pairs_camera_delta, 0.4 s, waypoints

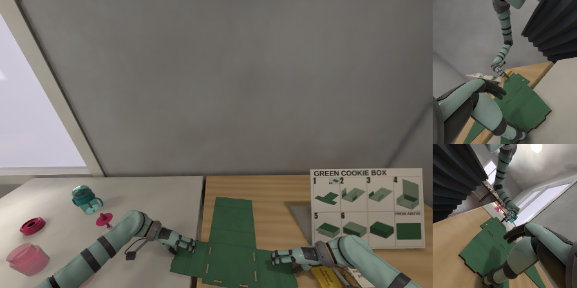R 227 405 479, -44 75 49, -89 -45 -12, 72, tips 14 -4 104, 18 81 105, 4 81 105. L -120 388 524, 47 80 37, -87 36 33, 71, tips 14 3 104, 18 -81 105, 4 -81 106. Base. Camera 1382, -2 -87 -48

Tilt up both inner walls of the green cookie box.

R: position x=-6 y=+1 z=+1 rotation rx=+0.0 ry=-0.3 rz=+0.4 grip=-14 thumb thumb_x=-1 thumb_y=+5 thumb_z=+1 index index_x=+0 index_y=+0 index_z=+0 | L: position x=+7 y=+1 z=+0 rotation rx=-0.1 ry=+0.2 rz=-0.3 grip=-12 thumb thumb_x=-1 thumb_y=-3 thumb_z=+1 index index_x=+0 index_y=+0 index_z=+0 middle middle_x=+0 middle_y=+0 middle_z=+0
